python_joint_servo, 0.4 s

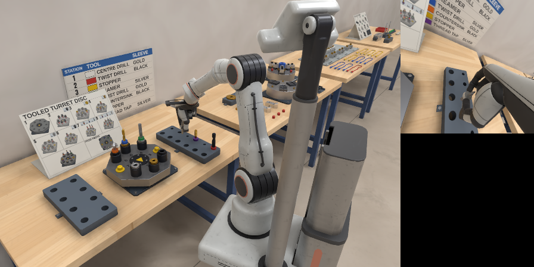R joints 37 12 111 -24 25 19, 547 -369 107, 0 -1 -100, 68 -73 0, 9, tips 24 46 154, 25 89 155, 9 64 89, -15 61 80, -31 60 73. Torso joints 449. Base. Camera -131 803 855, 39 -78 -50, -89 -45 1
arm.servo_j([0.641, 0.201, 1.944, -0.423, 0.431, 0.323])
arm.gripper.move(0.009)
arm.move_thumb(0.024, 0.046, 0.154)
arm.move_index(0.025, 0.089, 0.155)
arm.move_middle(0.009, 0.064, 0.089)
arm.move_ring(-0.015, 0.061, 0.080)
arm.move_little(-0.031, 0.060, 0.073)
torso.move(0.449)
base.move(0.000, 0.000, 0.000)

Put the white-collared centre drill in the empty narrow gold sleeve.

arm.servo_j([0.504, 0.021, 2.096, -0.467, 0.485, 0.365])
arm.gripper.move(0.000)
arm.move_thumb(0.026, 0.065, 0.145)
arm.move_index(0.028, 0.070, 0.145)
arm.move_ring(-0.015, 0.062, 0.079)
